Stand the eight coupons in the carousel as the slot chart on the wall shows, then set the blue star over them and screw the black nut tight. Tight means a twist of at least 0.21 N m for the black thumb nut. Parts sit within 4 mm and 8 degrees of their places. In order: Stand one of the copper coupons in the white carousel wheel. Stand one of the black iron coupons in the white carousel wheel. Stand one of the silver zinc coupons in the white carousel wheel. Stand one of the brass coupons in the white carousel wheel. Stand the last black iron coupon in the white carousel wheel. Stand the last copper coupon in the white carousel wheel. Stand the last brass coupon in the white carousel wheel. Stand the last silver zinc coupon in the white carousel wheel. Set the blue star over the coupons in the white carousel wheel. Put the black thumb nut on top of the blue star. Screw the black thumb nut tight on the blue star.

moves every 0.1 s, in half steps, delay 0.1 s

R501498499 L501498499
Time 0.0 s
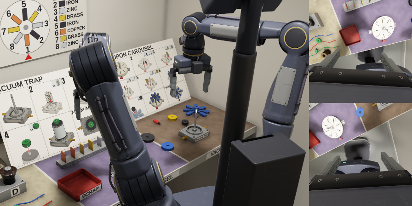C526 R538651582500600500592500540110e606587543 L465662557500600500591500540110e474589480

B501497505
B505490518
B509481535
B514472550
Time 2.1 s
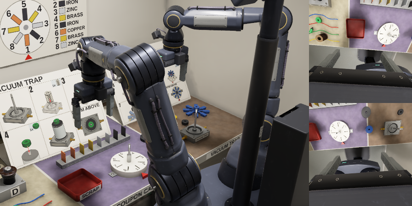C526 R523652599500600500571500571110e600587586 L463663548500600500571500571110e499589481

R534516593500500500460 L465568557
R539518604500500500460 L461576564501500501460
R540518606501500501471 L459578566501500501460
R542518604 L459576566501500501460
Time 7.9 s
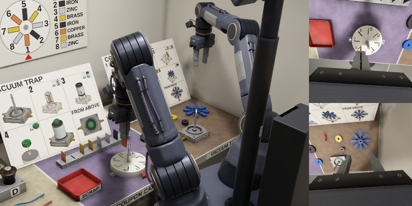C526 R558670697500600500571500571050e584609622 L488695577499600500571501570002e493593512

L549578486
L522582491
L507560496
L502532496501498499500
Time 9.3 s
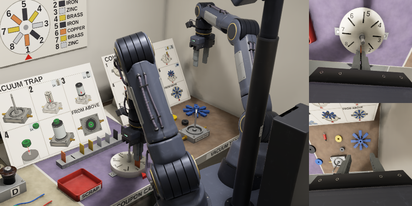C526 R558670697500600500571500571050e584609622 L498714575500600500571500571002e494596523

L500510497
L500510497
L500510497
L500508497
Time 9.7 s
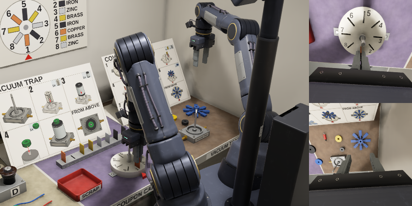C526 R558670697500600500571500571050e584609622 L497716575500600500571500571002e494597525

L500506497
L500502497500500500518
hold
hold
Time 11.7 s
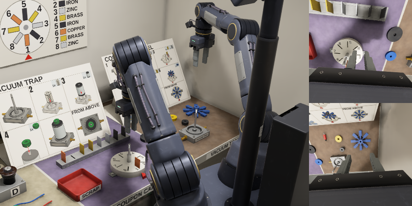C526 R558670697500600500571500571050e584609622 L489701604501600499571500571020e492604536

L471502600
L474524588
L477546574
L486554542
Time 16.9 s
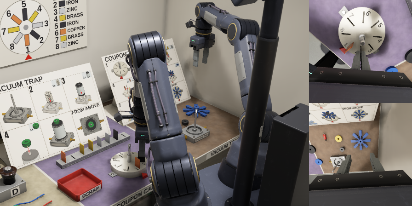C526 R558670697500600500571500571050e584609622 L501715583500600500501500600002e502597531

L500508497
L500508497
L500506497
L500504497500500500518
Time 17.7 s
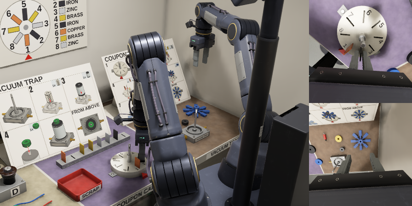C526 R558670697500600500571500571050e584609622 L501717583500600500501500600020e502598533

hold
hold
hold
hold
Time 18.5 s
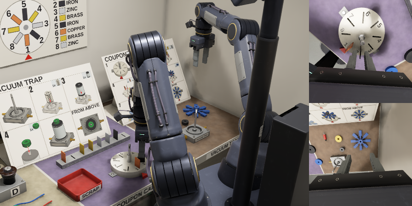C526 R558670697500600500571500571050e584609622 L501712583500600500501500600020e503596529

L450442547500538500500
L434476564500542500500
L425498575499542499500
L422500578500542500500
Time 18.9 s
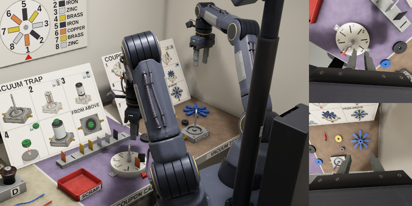C526 R558670697500600500571500571050e584609622 L492700592500600500526500597020e498597528

L420500576501542501500
L423502573501542501500
L431520567500540500500
L440540556501540499500
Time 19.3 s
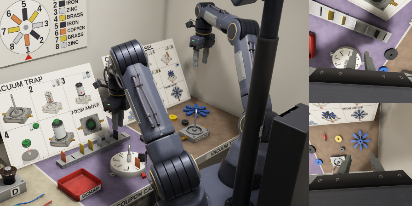C526 R558670697500600500571500571050e585609622 L475701608500600499553501585020e489608539

L464552532503530500500
L485552513501518501500
L499532501501508501500
hold
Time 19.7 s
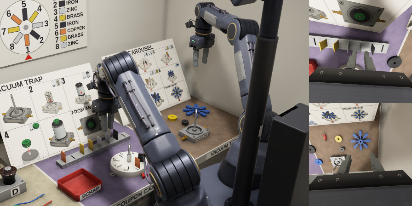C526 R558670697500600500571500571050e585609622 L467710616500600499570500571020e484619547

L500500497
hold
L500502497
L500512497
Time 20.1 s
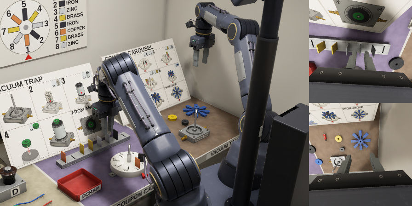C526 R558670697500600500571500571050e585609622 L467712617500600499571500570020e484620548

L500524497
L500528497
L500526497
L499514496
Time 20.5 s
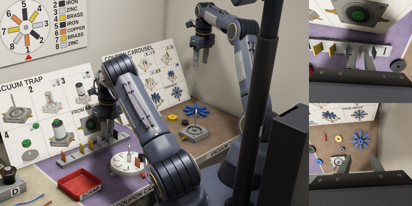C526 R558670697500600500571500571050e585609622 L467716617500600499571500570020e483622549

hold
hold
L500498497500500500480
hold
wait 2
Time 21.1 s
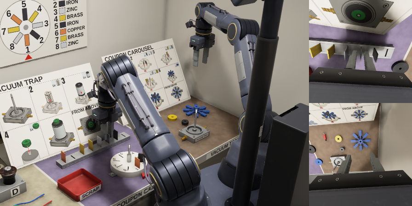C526 R558670697500600500571500571050e585609622 L467718616500600499571501570020e483622549

hold
hold
hold
hold
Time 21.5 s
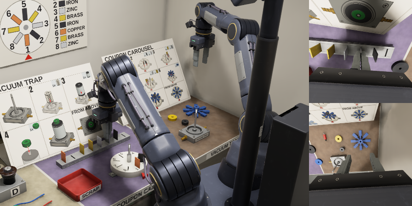C526 R558670697500600500571500571050e585609622 L467718616500600499571501570002e483622549

L500476497501498501500
L502454496501494501500
L505442493500482500500
L508448491499468499500
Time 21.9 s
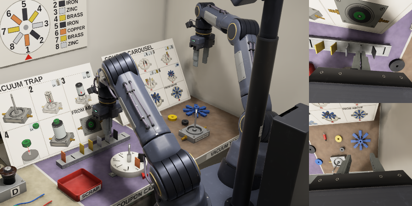C526 R558670697500600500571500571050e585609622 L467712616500600500569501573002e484620548

L513454488500460500500
L519462483500458500500
L527470476500460500500
L530476471500460500500
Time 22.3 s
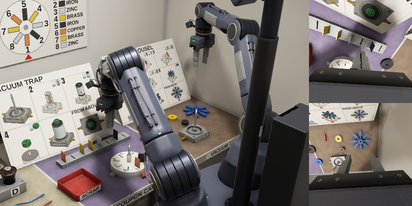C526 R558670697500600500571500571050e585609622 L470704614500600499546501589002e488614545

L533486468500460500500
L536492468500458500500
L535496467500458500500
L536496468500460500500e515478481
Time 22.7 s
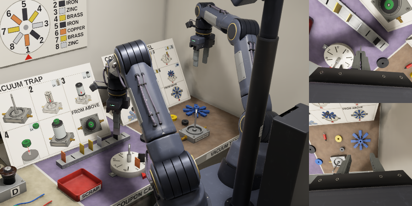C526 R558670697500600500571500571050e585609622 L477701608500600500518501598002e493607540

L536498468500460497500e515478481
L535498467500460497500e521480484
L535498467500460500500e525480483
L536498468500458500500
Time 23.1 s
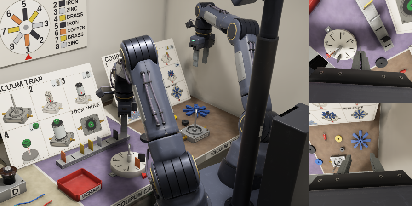C526 R558670697500600500571500571050e584609622 L485701601501600500485500599002e498601535

L536500468500458500500
L535502467500460500500
L533508468500460500500
L532514469500458500500
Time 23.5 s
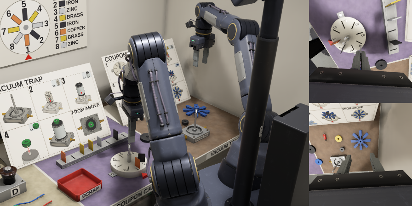C526 R558670697500600500571500571050e584609622 L492702595500600500460500592002e503598533

L527524473500458500500
L521532479500462500500
L513538488500468500500
L506540492500476500500
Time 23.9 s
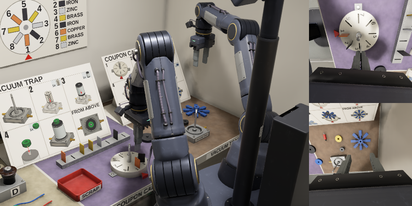C526 R558670697500600500571500571050e584609622 L497707591500600500436500576002e508596533

L502524496500488500500
hold
L499498499
hold
L500500497
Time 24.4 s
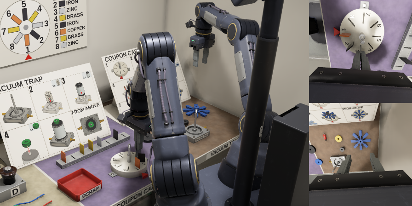C526 R558670697500600500571500571050e584609622 L497712591500600500430500571002e509598536

L500504497
L500506497
L499508499
L500508497
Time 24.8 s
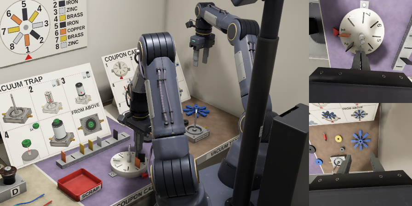C526 R558670697500600500571500571050e584609622 L497713591500600500430500571002e509598536

L501508499
L500508497
L499510499
L500508497
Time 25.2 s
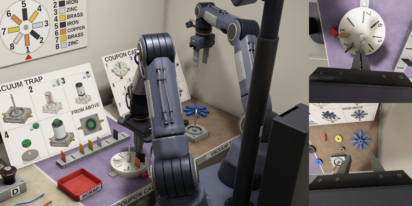C526 R558670697500600500571500571050e584609622 L498715591500600500430500571002e509599538

L500508497
L500506497
L500504497
L500502497500500500518
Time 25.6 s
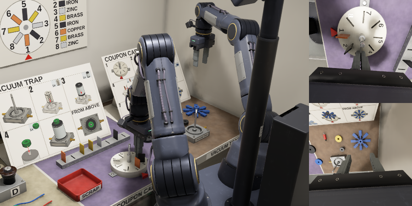C526 R558670697500600500571500571050e584609622 L498717591500600500430500571002e509600539

hold
hold
hold
hold
hold
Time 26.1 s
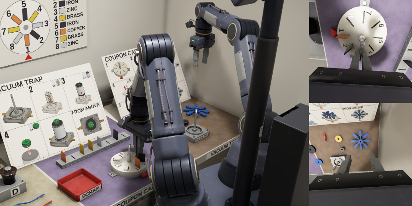C526 R558670697500600500571500571050e584609622 L498717591500600500430500571014e508600539

hold
hold
hold
L500478497
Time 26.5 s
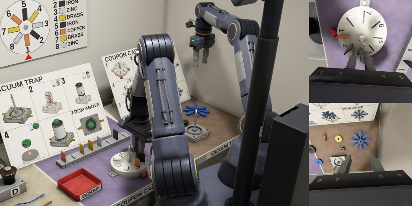C526 R558670697500600500571500571050e584609622 L498717591500600500430500571020e509600539

L499454499500502500500
L496440498500514500500
L492444499500526500500
L483452502500534500500
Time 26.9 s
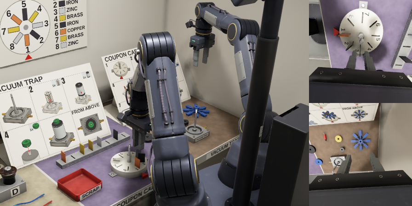C526 R558670697500600500571500571050e584609622 L497710591500600500432500574020e509597535

L476458506500538500500
L467474505500540500500
L457484509501540499500
L453494510500538500500
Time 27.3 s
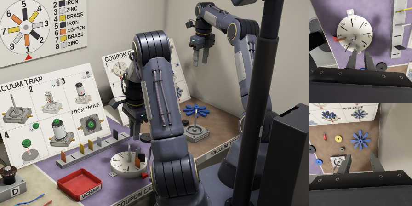C526 R558670697500600500571500571050e584609622 L493701592500600500454500589020e505596530

L453498510500538500500
L453498510500538500500
L453498510500538500500
L453498510501538501500
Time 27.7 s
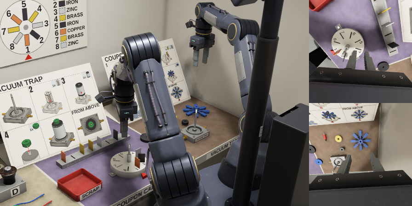C526 R558670697500600500571500571050e584609622 L483701595501600499480501598020e498599531

L454500509501538501500
L454500509500538500500
L451500511500538500500
L451498511500538500500
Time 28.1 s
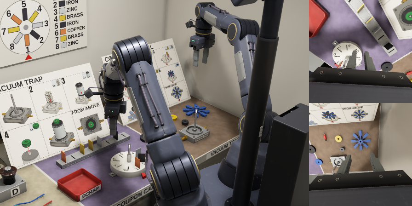C526 R558670697500600500571500571050e585609622 L473701597500600499508501600020e492602532

L453498510500538500500
L453498510500538500500
L454502509503538500500
L454508509503538500500
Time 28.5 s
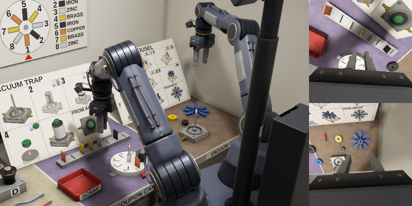C526 R558670697500600500571500571050e585609622 L463701600500600499535501594020e486606534

L458516507500538500500
L468528507500538500500
L477538504501538501500
L489542502501528501500
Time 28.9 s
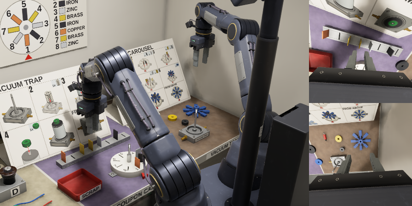C526 R558670697500600500571500571050e585609622 L454704602500600499559500580020e480612536

L496540498500518500500
L499526499500510500500
hold
hold
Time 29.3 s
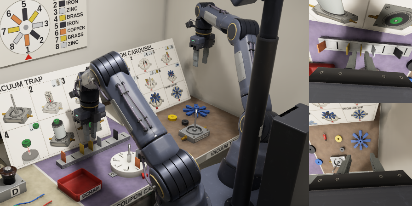C526 R558670697500600500571500571050e585609622 L453712602500600499571500570020e477616538

hold
L500498497
L500500497
L502512496
L502524496
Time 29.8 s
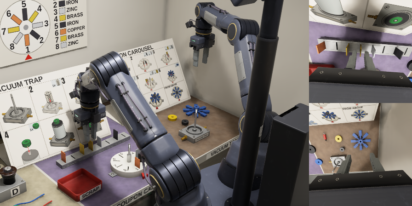C526 R558670697500600500571500571050e585609622 L453712603500600500571500570020e477616538

L500528497
L500524497
L500516497
hold
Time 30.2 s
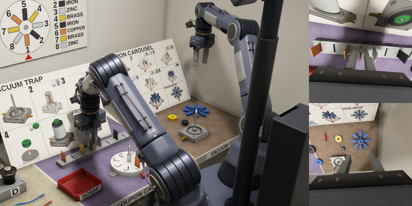C526 R558670697500600500571500571050e585609622 L453718602500600499571500570020e476618539

hold
L500498497500500500480
hold
L501498499
hold
